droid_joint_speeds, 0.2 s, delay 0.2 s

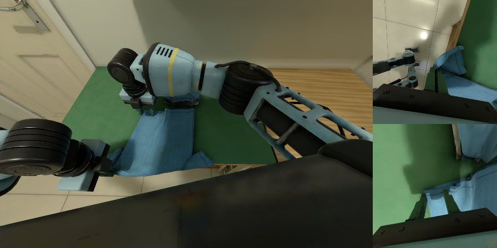R joints 113 -6 -84 63 77 -91 -93, 549 83 15, 0 0 -100, -32 -95 0, 40. L joints 112 55 -87 144 81 -91 -15, 330 199 35, 0 -1 -100, 97 -24 1, 3. Torso joints 305. Base. Camera 212 -14 430, 51 -11 -85, -20 -98 0

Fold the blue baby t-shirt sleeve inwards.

[0.00, -0.03, 0.00, -0.04, 0.00, 0.00, -0.01, 0.72, 0.00, 0.00, 0.00, 0.00, 0.00, 0.00, 0.00, 0.99, 0.000, 0.000, 0.000, 0.00]
